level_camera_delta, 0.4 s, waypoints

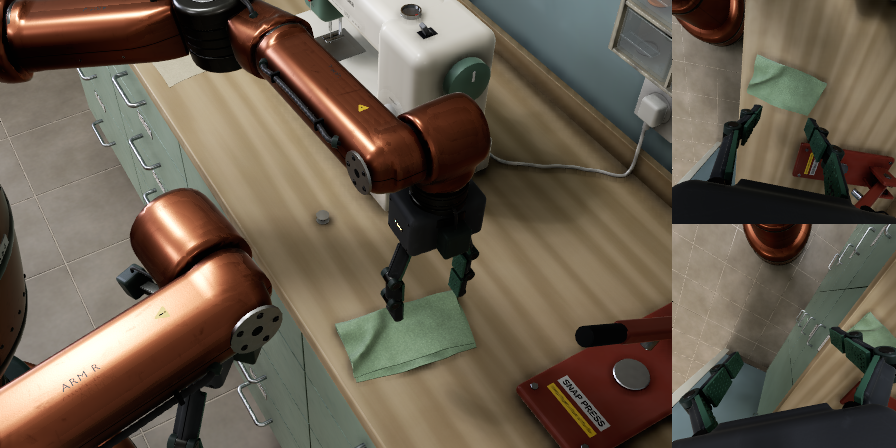R -129 799 450, 0 100 0, 27 0 96, 138. L 102 862 646, 0 100 0, 91 0 42, 76. Camera 1861, -1 75 66, 100 1 0

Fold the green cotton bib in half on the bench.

done
